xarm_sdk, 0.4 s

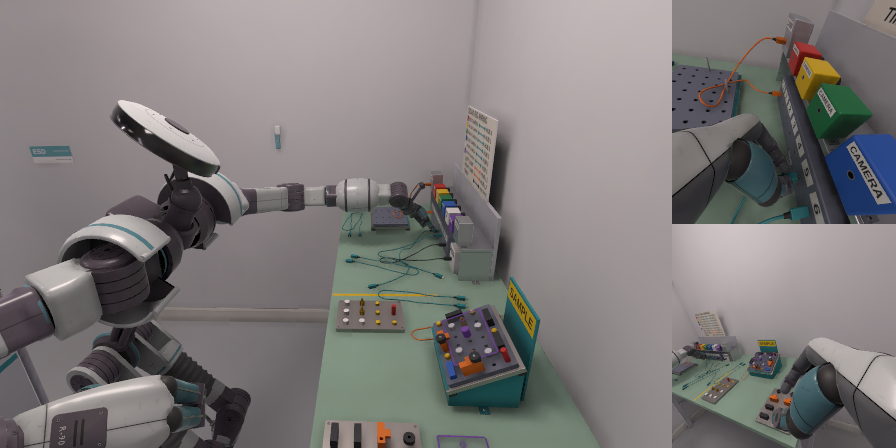R 396 -534 407, -6 70 -71, 97 21 13, 13, tips 22 34 153, 23 81 155, 8 54 93. L 818 796 56, 68 -17 -72, 10 -94 32, 0, tips 22 -46 153, 26 -73 155, 9 -56 79. Base. Camera 652 -847 786, -15 91 -40, 99 14 -4
right.set_servo_cartesian([396.4, -534.0, 407.3, 169.5, -43.9, 109.5])
right.set_gripper_position(93)
right.move_thumb(21.6, 34.5, 153.3)
right.move_index(23.3, 81.4, 154.7)
right.move_middle(8.5, 54.3, 92.9)
left.set_servo_cartesian([818.3, 796.1, 56.0, 155.9, -38.3, 21.5])
left.set_gripper_position(0)
left.move_thumb(22.1, -45.9, 152.8)
left.move_index(25.5, -72.8, 154.8)
left.move_middle(8.6, -56.0, 79.4)
base.move(0.0, 0.0, 0.0)

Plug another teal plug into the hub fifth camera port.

right.set_servo_cartesian([397.2, -534.0, 406.9, 169.6, -43.9, 109.5])
right.set_gripper_position(94)
right.move_thumb(21.7, 34.4, 153.3)
right.move_index(23.2, 81.5, 154.7)
right.move_middle(8.4, 54.4, 92.8)
left.set_servo_cartesian([825.5, 792.6, 52.7, 155.9, -38.4, 21.1])
left.move_thumb(25.6, -65.8, 146.0)
left.move_index(28.1, -51.9, 147.1)
left.move_middle(8.6, -56.0, 78.5)
